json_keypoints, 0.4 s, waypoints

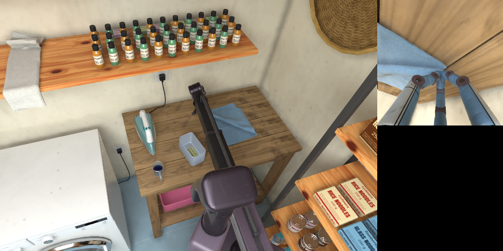R 800 518 32, 32 -18 -93, 57 82 3, 0, tips 0 -2 146, 2 6 147, -11 8 147. Camera -288 156 1250, 59 25 -77, 44 -90 4
{"arm": {"points": [761.7, 539.4, 144.0, 794.3, 509.4, 32.1, 805.6, 525.8, 32.7], "thumb": [0.0, -2.3, 146.5], "index": [2.4, 6.1, 147.4], "middle": [-10.8, 7.6, 147.1]}}

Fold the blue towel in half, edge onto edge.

{"arm": {"points": [764.8, 537.9, 142.4, 778.4, 488.7, 28.0, 819.3, 548.1, 30.0], "thumb": [0.0, 28.6, 121.4], "index": [-34.2, -19.3, 106.4], "middle": [26.2, -15.2, 110.4]}}
